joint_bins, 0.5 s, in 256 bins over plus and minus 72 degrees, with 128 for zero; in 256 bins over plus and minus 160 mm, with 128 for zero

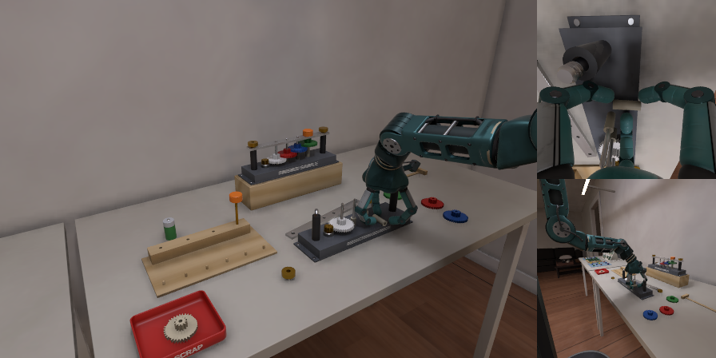R joints -9 -8 90 -29 -52 -132, 384 5 827, 0 0 -100, -89 46 0, 36, tips 0 -27 137, 23 13 136, -23 13 136. Torso joints 836. Base. Camera -151 546 1257, 83 -39 -40, -44 -90 -3

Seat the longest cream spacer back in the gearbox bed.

128 128 126 127 129 129 62 128 128 128 128 128 128 128 128 128 128 128 128 128
